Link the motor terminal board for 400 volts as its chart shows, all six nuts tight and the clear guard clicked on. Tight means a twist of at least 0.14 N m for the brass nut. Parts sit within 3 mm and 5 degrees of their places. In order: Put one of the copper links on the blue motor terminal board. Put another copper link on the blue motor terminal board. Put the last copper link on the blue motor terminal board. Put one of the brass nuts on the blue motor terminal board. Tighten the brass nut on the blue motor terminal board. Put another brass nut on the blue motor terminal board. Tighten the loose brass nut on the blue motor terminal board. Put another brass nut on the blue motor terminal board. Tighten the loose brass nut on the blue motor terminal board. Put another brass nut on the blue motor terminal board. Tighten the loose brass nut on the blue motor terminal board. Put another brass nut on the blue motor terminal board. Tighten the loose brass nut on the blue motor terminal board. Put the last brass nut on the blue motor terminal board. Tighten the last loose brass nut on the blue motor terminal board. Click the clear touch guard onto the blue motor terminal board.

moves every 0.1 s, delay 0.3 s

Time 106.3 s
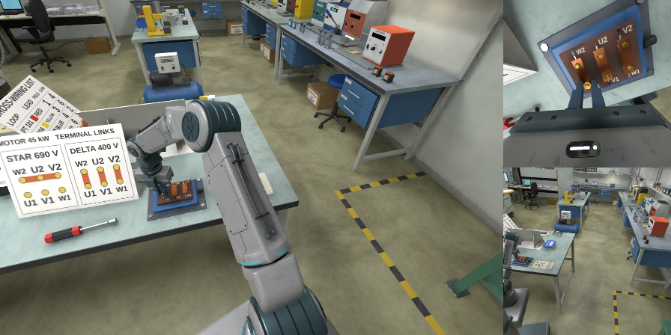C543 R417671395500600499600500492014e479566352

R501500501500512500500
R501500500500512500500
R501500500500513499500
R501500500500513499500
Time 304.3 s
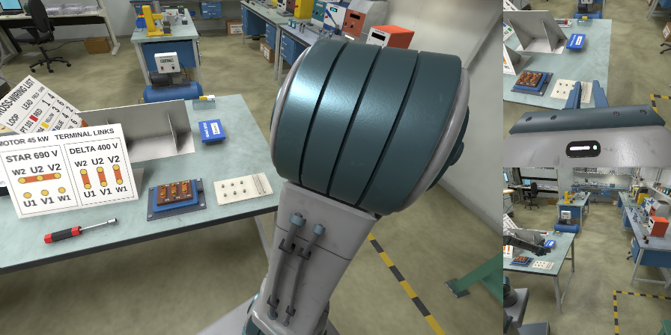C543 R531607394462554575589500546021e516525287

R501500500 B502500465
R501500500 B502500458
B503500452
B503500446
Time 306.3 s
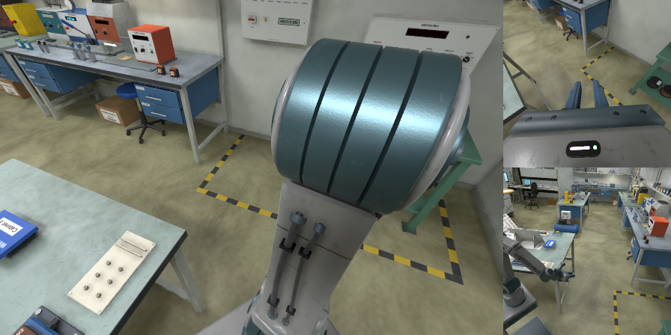C543 R532607394462554575589500546021e516525287

B505500426
B504500430
B503500435
B503500440
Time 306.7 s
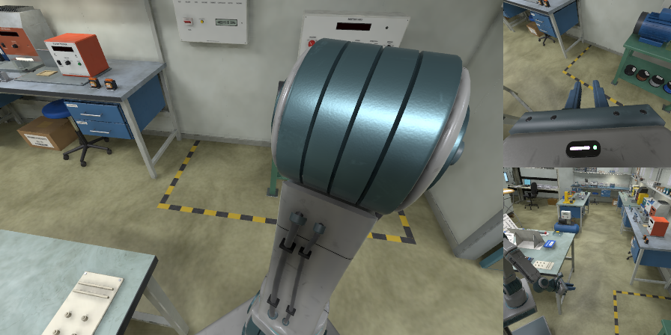C543 R532607394462554575589500546021e516525287

B503500446
R499500500 B503500452
B503500458
B502500464
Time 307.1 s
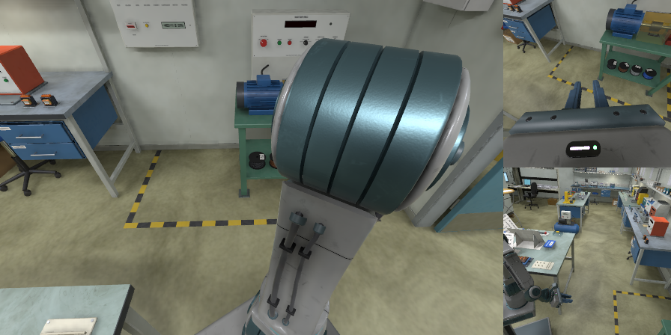C543 R532607394462554575589500546021e516525287

B502500471
B501500479
R499500500 B501500486
B501500493
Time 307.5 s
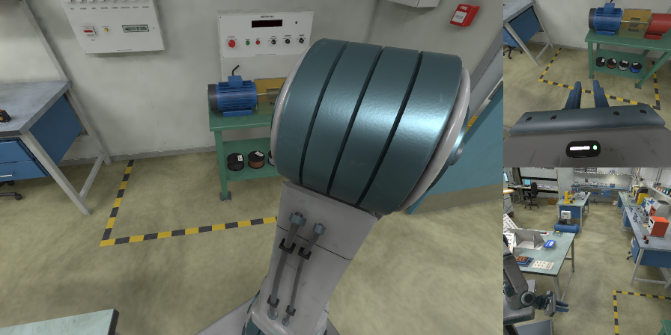C543 R531607393462554575589500546021e516525287

B502500499
B505500502
B511500505
R499500501 B517500507
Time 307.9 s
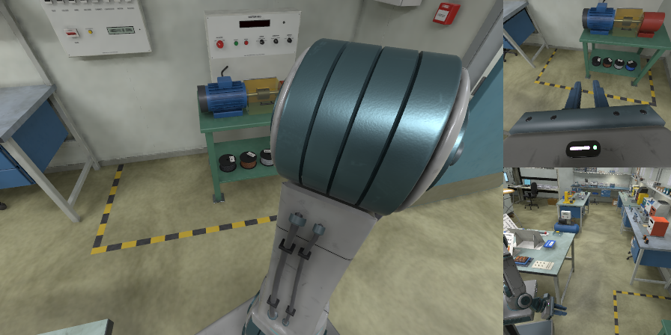C543 R531607393462554575589500546021e516525287

B523500508
B528500509
B534500511
B539500513
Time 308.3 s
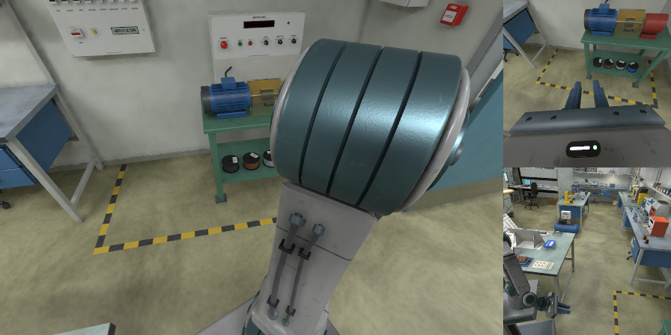C543 R531607394462554575589500546021e516525286

B543500514
B547501516
B552501519
B556501519
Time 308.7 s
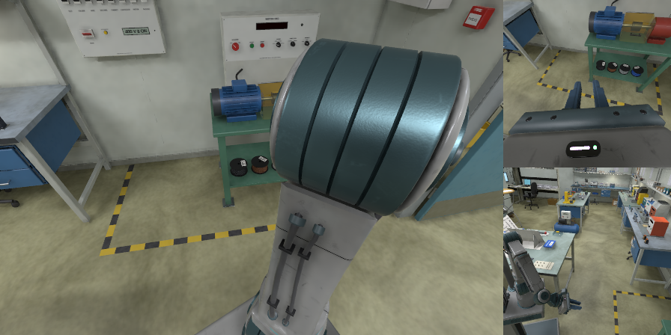C543 R531607394462554575589500546021e517525285

B560501519
B563501521
B566501522
B569501523
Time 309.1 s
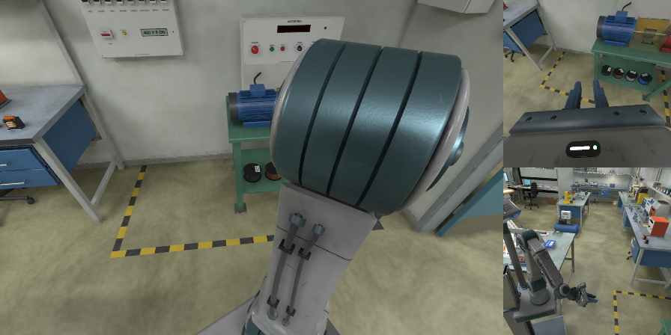C543 R531607394462554575589500546021e518525284

B571502525
B572502526
B573502524
B575502523
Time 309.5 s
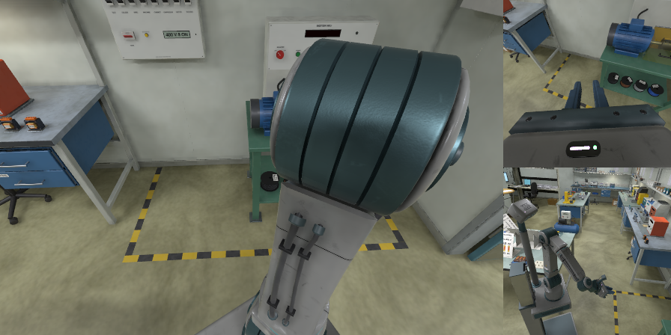C543 R531607394462554575589500546021e518525284

B576502524
B575502525
B574502524
B574502524
